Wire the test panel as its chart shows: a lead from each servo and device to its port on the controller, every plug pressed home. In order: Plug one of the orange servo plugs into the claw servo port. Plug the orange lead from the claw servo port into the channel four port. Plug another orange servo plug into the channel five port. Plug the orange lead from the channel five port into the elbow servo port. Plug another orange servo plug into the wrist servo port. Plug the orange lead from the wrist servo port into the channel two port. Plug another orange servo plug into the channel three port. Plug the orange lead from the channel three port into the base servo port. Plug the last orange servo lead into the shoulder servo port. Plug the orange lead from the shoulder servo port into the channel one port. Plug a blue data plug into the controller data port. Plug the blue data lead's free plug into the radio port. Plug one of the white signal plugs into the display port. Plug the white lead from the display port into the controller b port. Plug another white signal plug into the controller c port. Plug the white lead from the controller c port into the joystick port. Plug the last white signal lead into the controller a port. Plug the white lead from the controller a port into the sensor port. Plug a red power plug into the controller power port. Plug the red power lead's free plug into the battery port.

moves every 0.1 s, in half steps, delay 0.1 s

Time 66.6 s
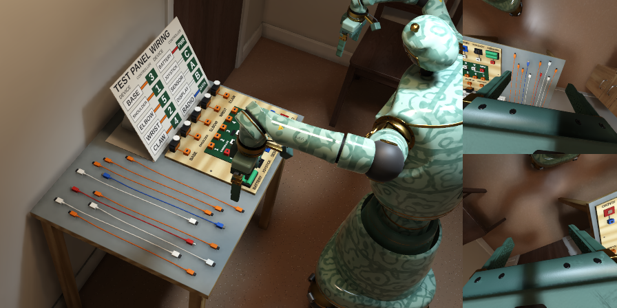C550 R633808645500600500441500419110e699766672 L534776463500600500458501409110e604725442

hold
B501501501
B503503504
L500500498 B506506508
B509509511
B512512515
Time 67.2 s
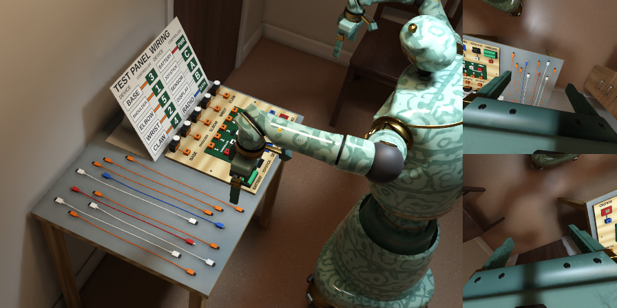C550 R629808644500600500442500418110e696766672 L533776460500600500460500408110e603725441

R500498498 B514514518
B516517522
L500500500 B519520525
B522522528
B523524530
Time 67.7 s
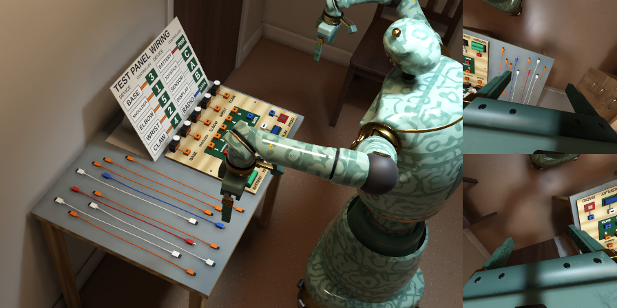C550 R608808637500600500449500414110e674766670 L526776446500600500467501406110e598725433

B524525532
B525527533
B526528534
B526528535
B527528535
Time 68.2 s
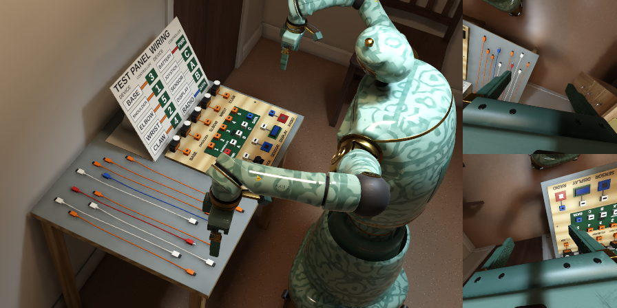C550 R576808622500600500460500408110e638766663 L518776422500600501479501402110e592725419

B527528535
B526527534
B525527534
B524526532
B523524530
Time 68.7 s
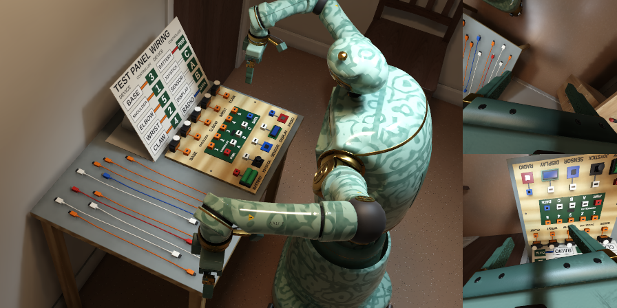C550 R545808602500600500472500404110e601766651 L514776397500600501492501400110e587725403

B521522528
B519520525
B517518522
B515515519
B512512516
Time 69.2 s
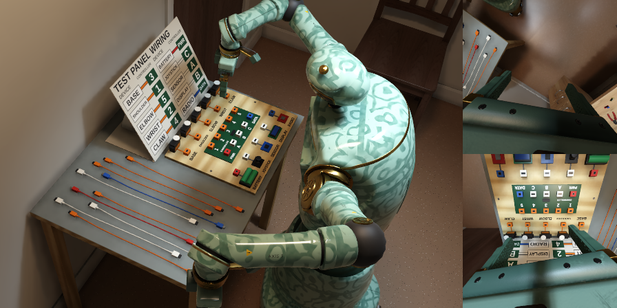C550 R524808585500600500481500402110e574766639 L512776378500600501501501400110e584725390

B509509512
B506506508
B503503504
hold
hold
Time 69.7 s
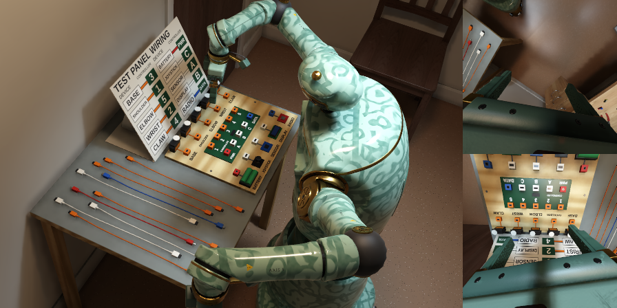C550 R517808579500600500484500401110e563766633 L512776371500600501505501400110e584725385

hold
hold
R502496500 L502498500
R502484500e508470498 L504484500e504496492
R502466500500500502500e516440494 L504466500500500502500e506480490
R504452500e518426492 L504454498e506462494
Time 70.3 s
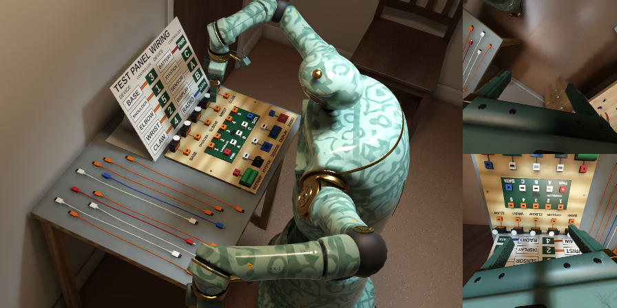C550 R517806579500600500484500401110e564764633 L512774372500600501504501400110e584725384

R504452500e516432490 L504454498e500456498
R498462500e512440490 L498460502e498458496
R496478502e508456492 L496476502500500498500e496470496
R498492502500500498500e506476498 L498492500
hold
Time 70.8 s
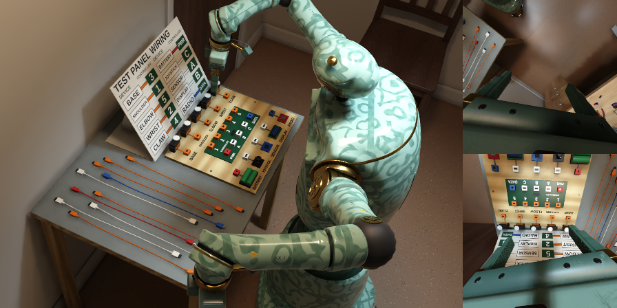C550 R517796579500600500484500401110e568747631 L512765371500600501505501400110e584715383

R500500500500500500500
hold
hold
L500500500
L502510498500500498500
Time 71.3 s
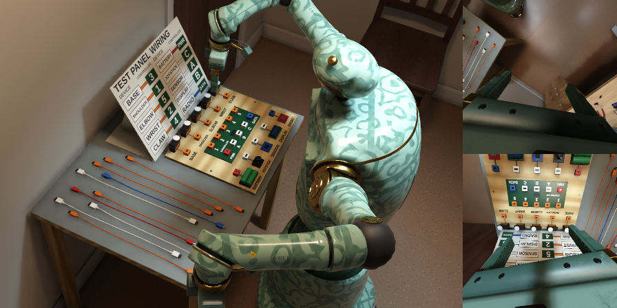C550 R517796579500600500484500401110e568746631 L512765372500600501505501400110e584715383

L504528494498498496500e498518488
L508552492498496492500e496534476
L510578494496494488500e490548468
L510598498494496486500e487562464
L506614506492498486500e481576462
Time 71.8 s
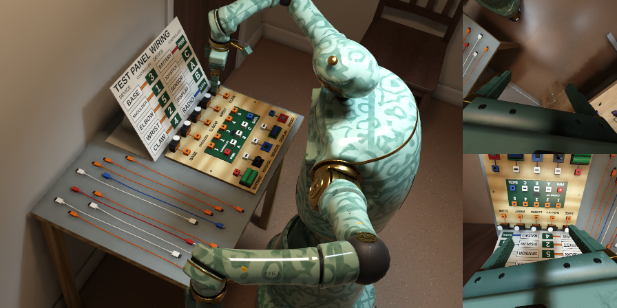C550 R517796579500600500484500401110e568746631 L514779370508600499508498400110e583721379

L500626520490500488500e475590462
L489634538488504492500e467602465
L477630560488510498500e458612473
L465624583488514506500e448614485
Re500500498 L452612607488516516500e442618497
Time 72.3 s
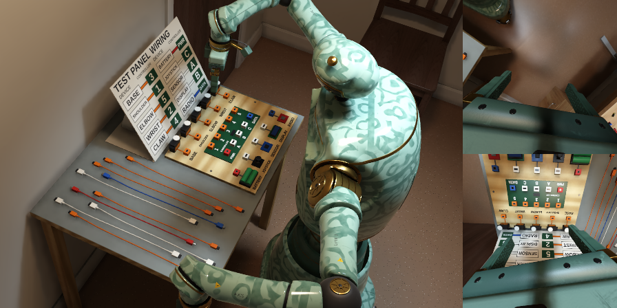C550 R517796579500600500484500401110e568746631 L511813380515598488504488401110e575747369

L444594631490518524500e436618511
L438570651495520534500e430610527
L438544663501520540500e431596537
R502500500 L445522673507518544500e431588547
L451496675513516546500e435576551
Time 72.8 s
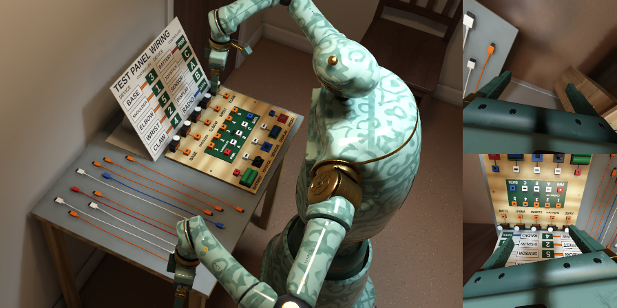C550 R517796579500600500484500401110e568746631 L496833418486598483492482402110e557777374

L464478667519514546500e441564555
L474466652521514542500e449552553
L486458632521512536500e457540549
L494460604522508528500e467528542
L499468576518506520500e478520530
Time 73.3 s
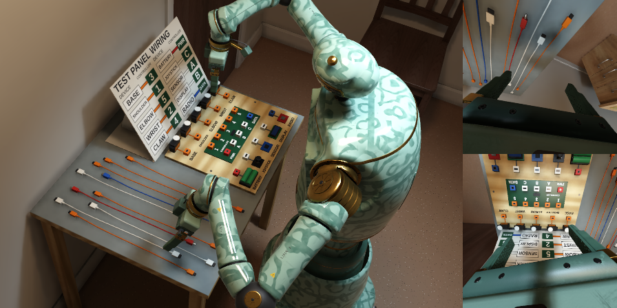C550 R517796579500600500484500401110e568746631 L489826458450587502486494401110e541793389

L501478546512504514500e488512518
L502488520
hold
hold
hold
hold
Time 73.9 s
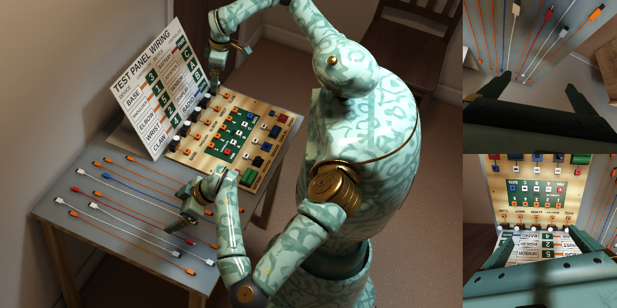C550 R517796579500600500484500401110e568746631 L489823467443582509484500401110e538796394

hold
hold
L502498498
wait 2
R504502486500502498460
R506508468500504494460
R511516440498506488460
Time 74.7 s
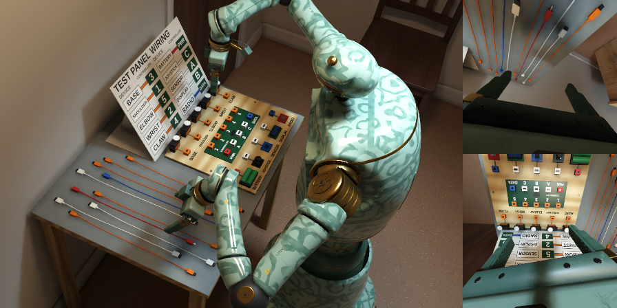C550 R517797578501600500484500401101e567745630 L489823466443582509484500401110e538796394

R515524418496508484460
R519528404494512482460
R522530398494512480487
R522532394494512480500
R520532394494512482500
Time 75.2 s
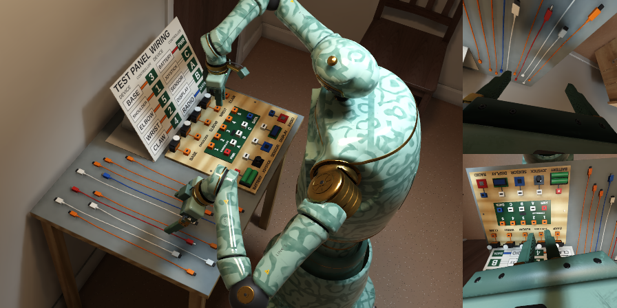C550 R521803557516599497475500403020e553744619 L489823466443582509484500401110e538796394

R522532394492514482500
R522530394490514480500
R522530394490512480500e453536433
R520532394490512482500
R520530398490512482500
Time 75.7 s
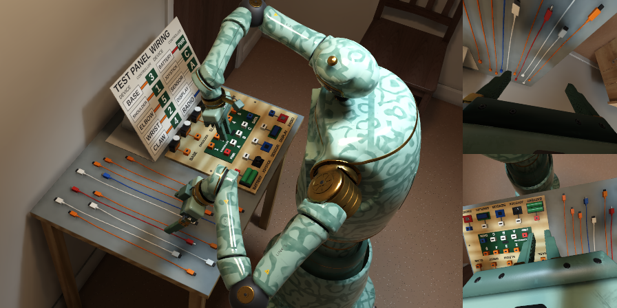C550 R526812529533594488464501407020e538749600 L489823466443582509484500401110e538796394

R517526410490512484500
R515520432492510488500
R509512454494506494500
R504504478
hold
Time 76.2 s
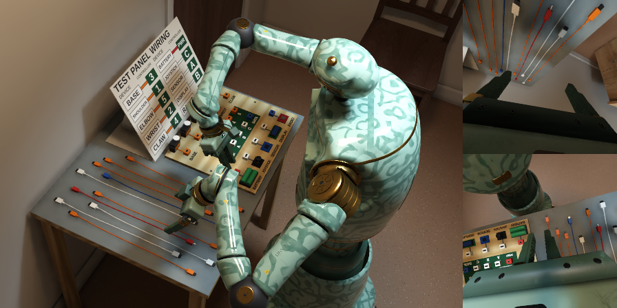C550 R530818508543588480456501410020e531757586 L489823466443582509484500401110e538796394

hold
hold
R502504498500500498500 L494502502494512502460
R504508496498500496500 L484504506484526506460
R506516496498500494500 L470506510472544510460
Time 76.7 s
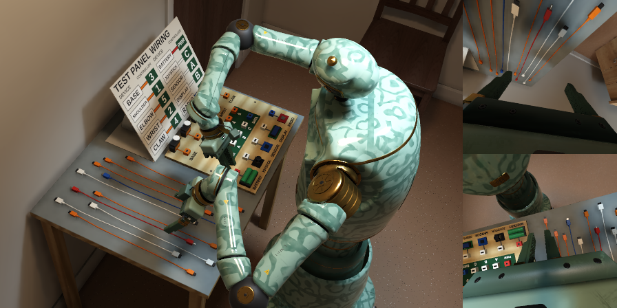C550 R530818507544587479456500410020e531758586 L489823467443582510480498402092e538796394

R506522494496500494500 L458506513460560515460
R510526492496500492500 L450508515452572519461
R510528492496500492500 L446510517448576519500
R510528492496500492500 L444508515446576521500
R510528492494498490500 L444510517446578523500
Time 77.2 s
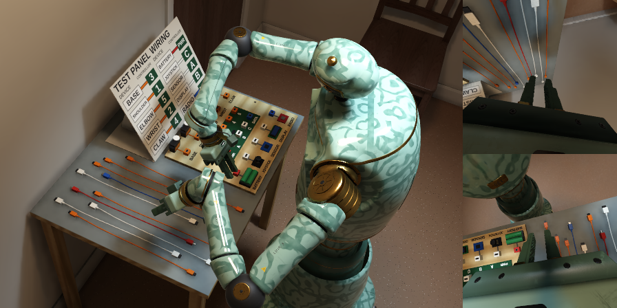C550 R532825506549584476456500410020e531764585 L477825470439578514436461434019e535796396

R510528492494498490500 L446508521444578525500
R510528492496500492500 L450508527444576527500
R510528492496500492500 L451508535444574529500
R510526492496500492500 L455508541442572529500
R510526492496500492500 L457510545440570529500
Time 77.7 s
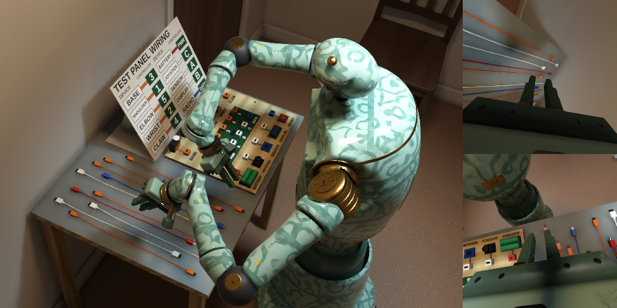C550 R534832503557578473457500410020e531772583 L463829477433572521430430515019e530794400

R510526494496500492500 L457510547440570531500
R510528494496498492500 L457510547440570533500
R510528492496500492500 L461508549442568533500e469478534
R512534488494500488500 L461508555439566535500e467476540
R516542488494498486500 L463508557439566537500
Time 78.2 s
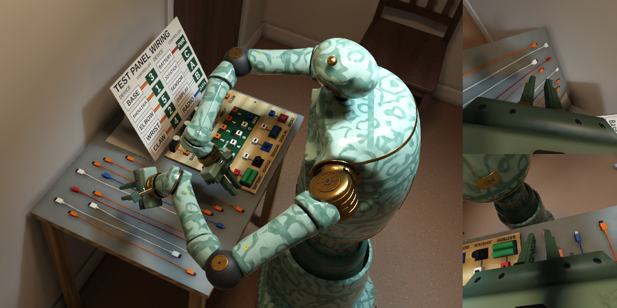C550 R536840501563572471458500409020e532780581 L451832489429565528482445582019e523791409

R516546488494498486500 L465508559441562535500
R516544486494500486500e518554480 L471506556446554533500
R514534490494500490500e518550484 L479504544460540527500
R510522494496500494500e514536490 L488502528476526518500
R504510496 L496502512488512508500
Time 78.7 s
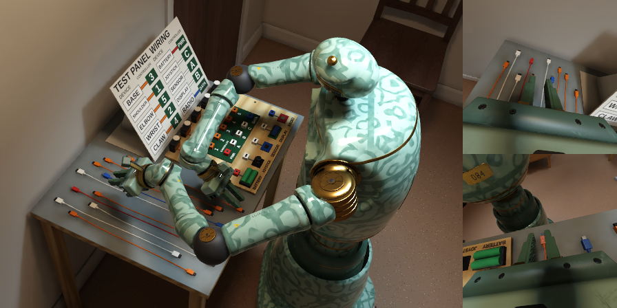C550 R540851498572562467459500409020e535793575 L443834503427558535539494592019e515785421

R502504498 L500498504496504502500
hold
hold
R500500500 L500500500
R498504498
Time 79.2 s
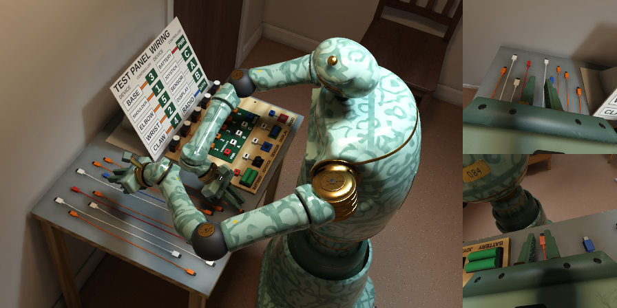C550 R540852498572560467459500409020e536795575 L442834505427558536545500590019e515785423

R500508496500502500500
R500510496
R500510498
R500510500
R502510500
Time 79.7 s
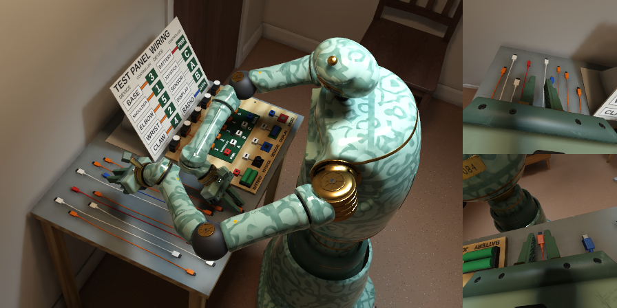C550 R540854497572560466458500409020e536797573 L442835505427558536544500590019e515785423

R502510500
R502510500
R500512502
R500500500
hold
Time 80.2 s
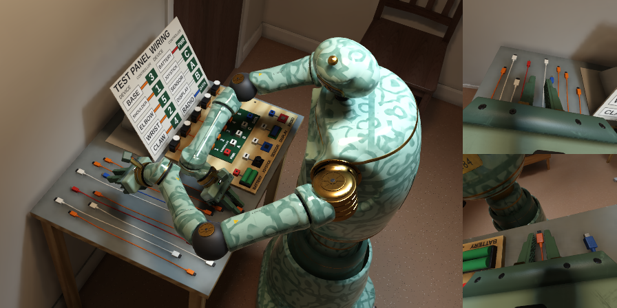C550 R540856497573560466458500409019e537798573 L442834505427558536544500590019e515785423

hold
hold
hold
hold
R500500500500500500481
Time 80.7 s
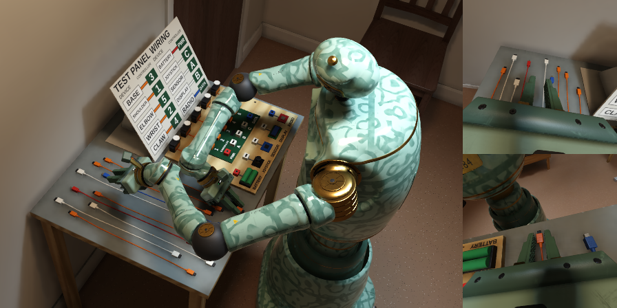C550 R540856497572560466458500409020e537798573 L442835505427558536544500590019e515785423

hold
hold
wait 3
R502496500504500506500 L502498504
R502492500506500514500 L504498508
R500486500512500526500 L508498512
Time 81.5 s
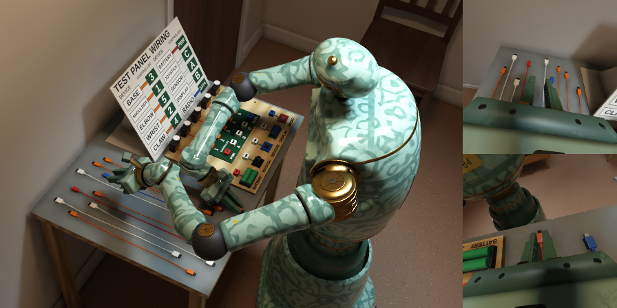C550 R540856497571562467458500409012e537797573 L442835505427558536544500590019e515785423

R500480500515500534500 L510500520
R500478500517500538500 L513504534
R500480500517500540500 L517512548
R500482500515500538500 L523520568
R500484498513500534500 L527526584
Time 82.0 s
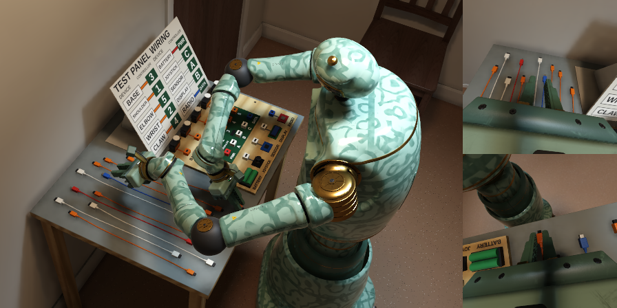C550 R540852497548584477457500410012e532785576 L445836513427558536544500590019e514787429

R500486498514500532500 L531532594
R500486500516500530500 L529534592
R500488500514500526500 L527540580
R500490498510500522500 L521544562
R502496500506500514500 L513540538
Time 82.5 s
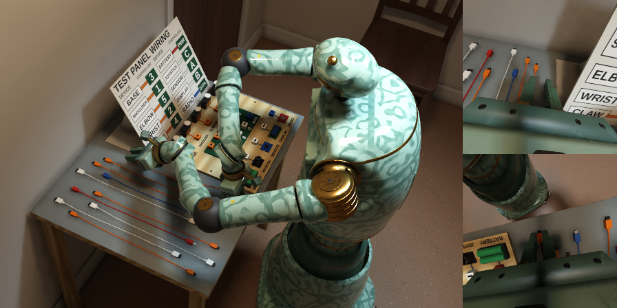C550 R540849497522597490457500410012e529772571 L452845536427558536544500590019e515795450

R502498500 L506530516
L502516504
hold
R500498500
hold
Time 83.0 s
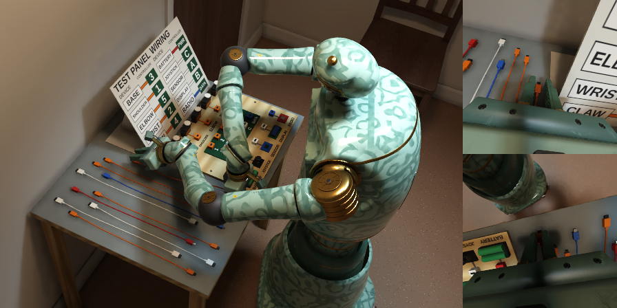C550 R540848497516598492457500410012e529769569 L454852541427558536544500590019e518798456

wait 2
L504500498500502502500
L508504498500506502500
L508506498500508500500
L504506498
L502506500
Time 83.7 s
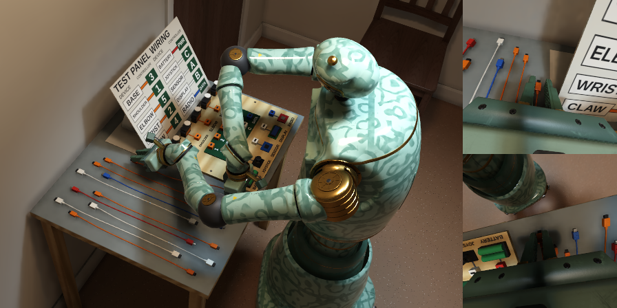C550 R540848497516598492457500410012e529769569 L455853541428557539547500588019e517799455

L502510502
L500510502
L500510500
L500510498
L502510498
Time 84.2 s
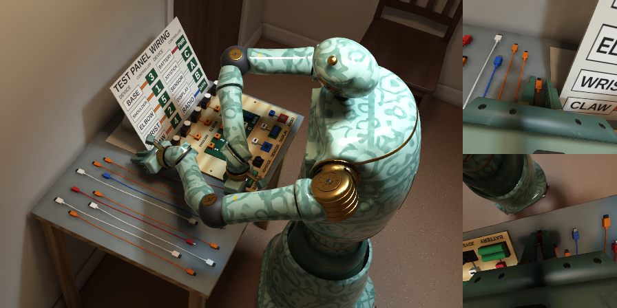C550 R540848497516598492457500410012e529769569 L455856541428558539548500588019e518800455

L502510500
L500510500
L500510500
hold
hold
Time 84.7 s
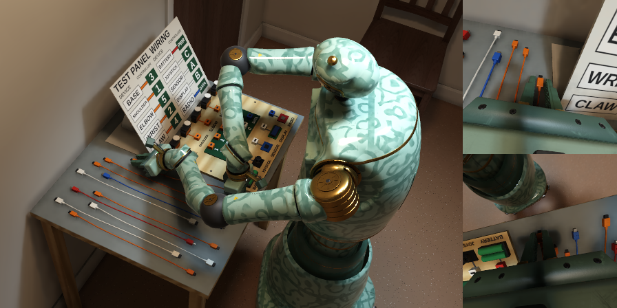C550 R540848497516598492457500410012e529769569 L454859541428558539548500588019e519801456

hold
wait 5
L502498500500500500481
hold
L500498500
hold
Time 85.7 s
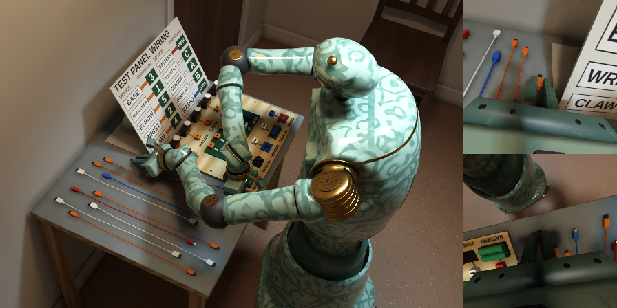C550 R540848497516598492457500410012e529769569 L455859541428557539548500588012e519801456

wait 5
L502498502
hold
L500498500
hold
R500498500 L502496498
R500488502500500502500 L506486492
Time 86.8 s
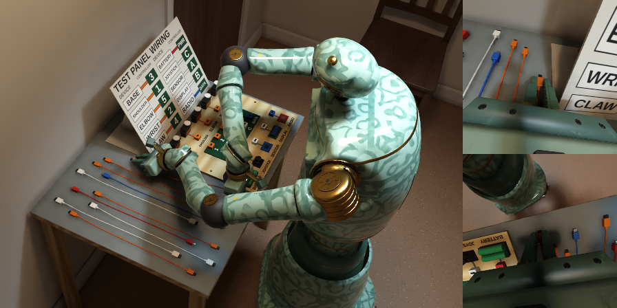C550 R540848497516598492457500410012e529769569 L455859541428558539548500588012e519801456

R498474506502500504500 L510470482502498498500
R494456514504500506500 L515452460508492490500
R490446520506500510500 L515438440516484482500
R486444524506500512500 L507434418528472476500
R482446526508500514500 L499434404538462471500
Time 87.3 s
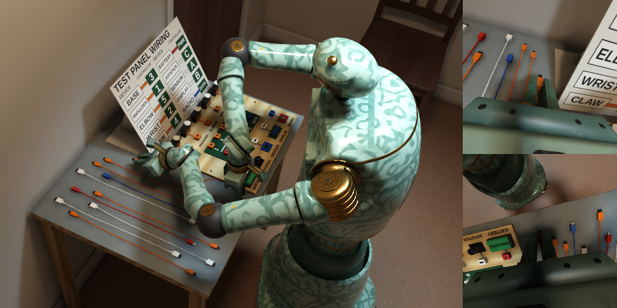C550 R538840500511599494457500410012e528761571 L457849533430560538542492590012e517798445

R480448528508500514500 L496438396545458467500
R478450530508500516500 L494440396546454467500
R475454534508498516500 L497444408548450467500
R471458540508498516500 L503450426550444467500
R463468551510494518500 L515462458554438467500e514506474
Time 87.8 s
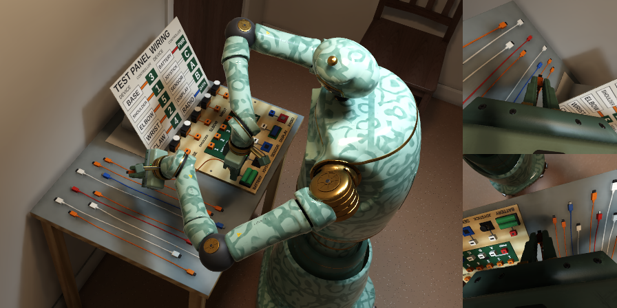C550 R533826508497600501458499409012e531746575 L456832507433565536497449586012e520796420

R455478563510492520500 L524472486560430467500
R453484569510490520500e515488554 L530476506562424467500
R451484571510488522500e517494558 L534480517564422469500
R449486573510488522500 L536482519566418471500
R449486571508490522500 L536482519566418475500
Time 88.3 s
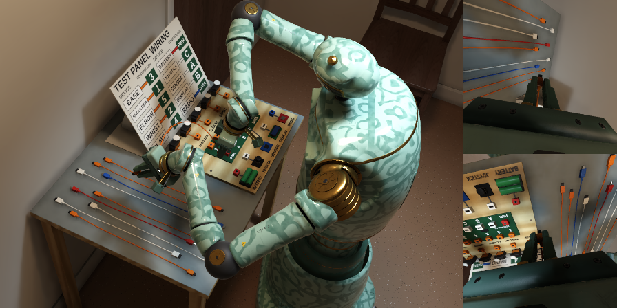C550 R521820524478597507465500406012e535741588 L462825503433568529438427528012e523802421

R449486571508490522500 L536480519566420477500
R449484573508488524500 L538480519568418477500
R451486573508488522500 L538480519568418479500
R451486573506490522500 L536482521568418481500
R453486569506490522500 L534482519566422483500e549550595
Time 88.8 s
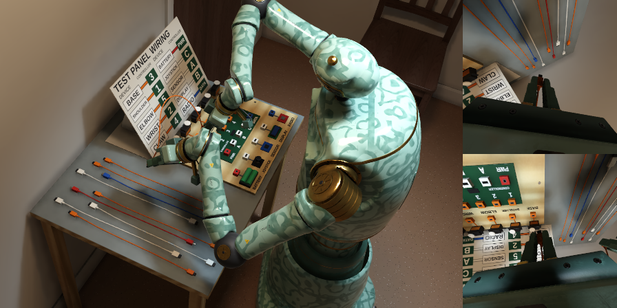C550 R507817544458590510476500403012e543742605 L472820508431569520437454438012e531817438

R459488561504490520500 L532484516560428487500e551538589
R467490548504492516500 L526488510546444491500
R480492532502496512500 L518492508530464494500
R490496514502498506500 L508496504514482496500
L502498500
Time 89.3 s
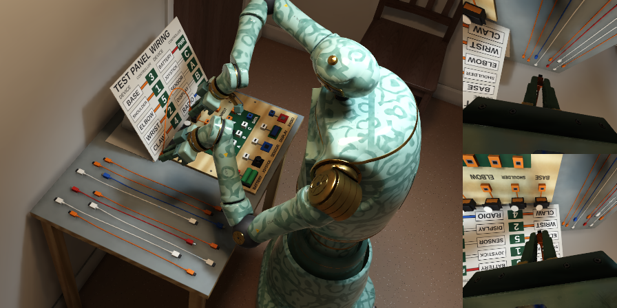C550 R497814558444582509483499401012e551746618 L479816511430570512481498402012e543826458

hold
hold
R502498500
hold
hold
R502498498
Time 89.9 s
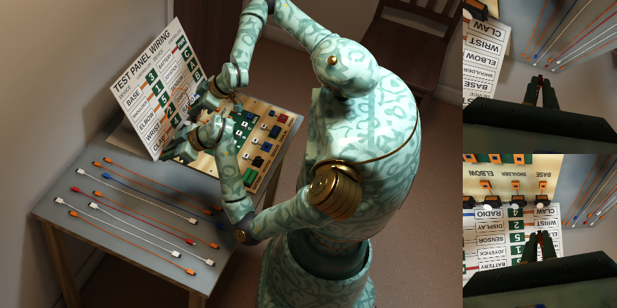C550 R497814559444582509484500401012e552747618 L479816511430571512483500401012e543826459

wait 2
R500498500
hold
B499498497
B496491490
B491481479
B487471469
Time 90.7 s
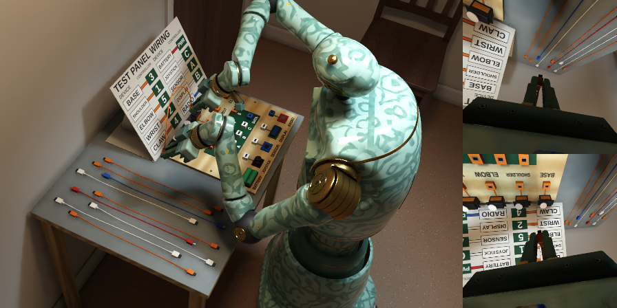C550 R499814563444582511482500402012e554746620 L480817516431571513481500402012e544826462

B484465461
B481461456
B480459454
B481460456
B483464460
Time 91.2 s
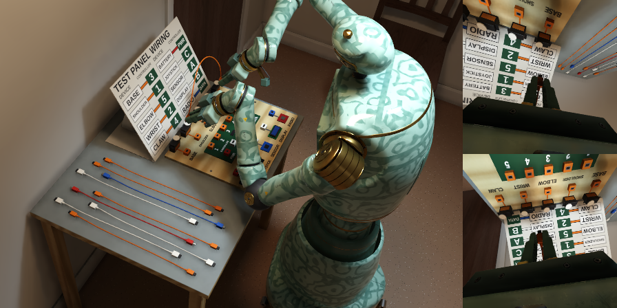C550 R524814599446582519467500406012e584746645 L498816555433571524466500406012e551826490

B486472468
B491480477
B496490489
hold
hold
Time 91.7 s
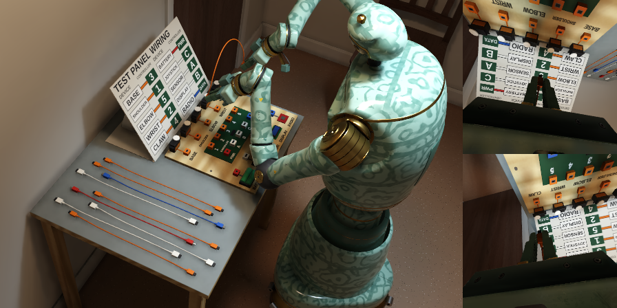C550 R540814617448582523459500409012e608746660 L510816576435571529459499409012e559826508

hold
hold
hold
hold
hold
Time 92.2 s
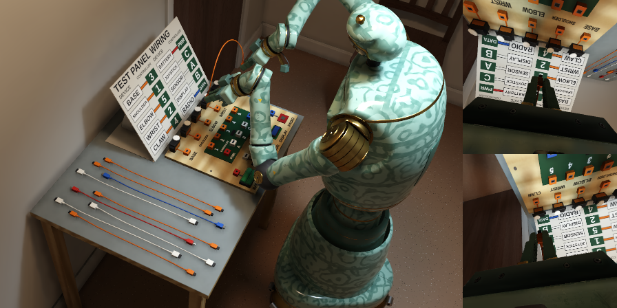C550 R540814616448582523459500409012e608746660 L510816575436571529459500409012e559826508

hold
hold
Le478490486
Le448478469
Le435466461
L500500500e433458461
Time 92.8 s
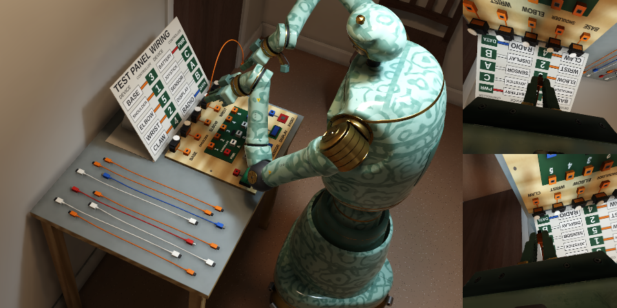C550 R540814616448582523459500409012e608746660 L510816575435570529459499409012e554824505

Le431448461
L500500498e433442463
L500500498e437434465
Le438426469
L500500498e444422475
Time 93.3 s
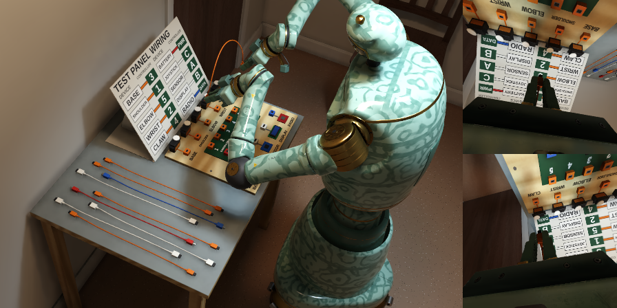C550 R539814616448582523459500409012e608746660 L510816575435570529459499409012e536810496

Le448418479
Le456412485
R496504502 L512498498498502496500e472434494
R490510506502500502500 L528498496498502494500e490470506
R480530512502502504500 L546498497496500490500e494480516
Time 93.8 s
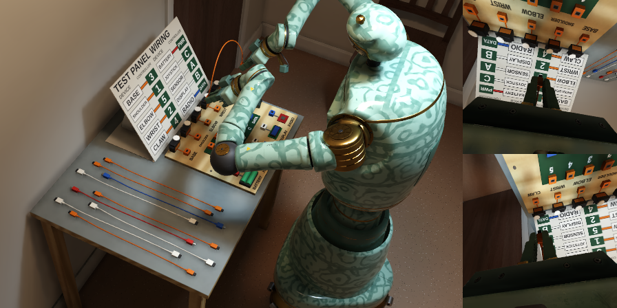C550 R539814617448582524459500409012e607747660 L512816575436571529458500409012e524790491

R470552516502502504500 L558494499494500486500e494476524
R466578517 L552494499492500484500
R472596516500500504500 L536496499492500486500
R480598510 L518496498494500488500
R486592506e484558488 L510496500496502492500
